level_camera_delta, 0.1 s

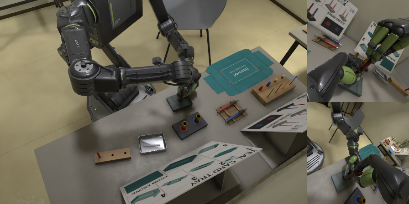R 145 758 576, -1 100 0, 54 0 84, 5, tips 15 34 124, 24 52 125, 7 56 126, -10 43 56, -22 42 51. L 147 833 581, -56 31 -76, -80 0 60, 0, tips 16 -37 124, 16 -57 125, 7 -45 62, -10 -43 56, -22 -42 51. Base. Camera 1640, 2 84 54, 100 -3 0

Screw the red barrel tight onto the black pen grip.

R500499500500531500495t500512497i500497499m499492497r500500500l500500500 L501499501500500500500t500489496i502510496m500500500r500500500l501501501 B500500500
